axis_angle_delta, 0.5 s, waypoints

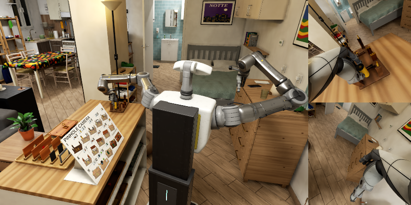R 546 -238 327, 0 0 -100, 100 0 0, 104, tips 9 -10 133, 25 112 135, 7 113 135, -11 113 131. L 353 736 72, 1 -16 -99, -94 -33 4, 7, tips 16 -37 134, 27 -68 136, 6 -53 132, -12 -46 60. Base. Camera -877 -262 808, 81 40 -42, 44 -90 0

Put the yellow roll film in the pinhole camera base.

right position: 0.0 0.0 0.0; rotation: 0.59 -0.81 -0.03 0.1
left position: 0.1 0.2 0.1; rotation: -0.80 0.59 0.00 1.2; gripper: 0.0; thumb: 0.0 -0.5 -0.2; index: -0.3 0.9 -0.3; middle: 0.0 -0.3 0.2; ring: 0.0 0.0 0.1
base: 0.0 0.0 0.0
